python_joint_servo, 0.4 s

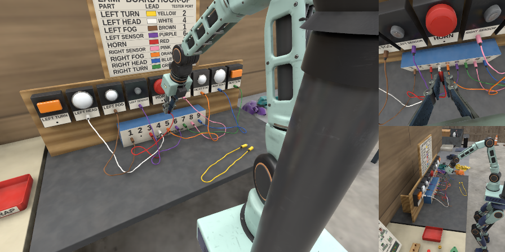R joints 13 15 26 112 -8 25 1, 579 111 197, 48 14 -87, 28 -96 0, 13. Torso joints 360. Base. Camera -158 268 558, 81 -28 -52, -33 -94 -1
arm.servo_j([0.222, 0.262, 0.447, 1.956, -0.139, 0.433, 0.011])
arm.gripper.move(0.013)
torso.move(0.360)
base.move(0.000, 0.000, 0.000)

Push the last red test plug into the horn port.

arm.servo_j([0.059, 0.432, 0.299, 1.684, -0.286, 0.533, 0.246])
arm.gripper.move(0.000)
